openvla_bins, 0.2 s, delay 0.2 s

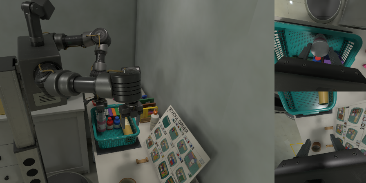R -34 170 1127, -5 86 51, 92 -16 35, 66. L -233 161 1400, -4 86 51, -19 -51 84, 58. Base. Camera 1820, 4 -86 -51

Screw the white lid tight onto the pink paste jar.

128 128 128 128 128 128 185 129 120 122 129 86 102 108 128 128 128
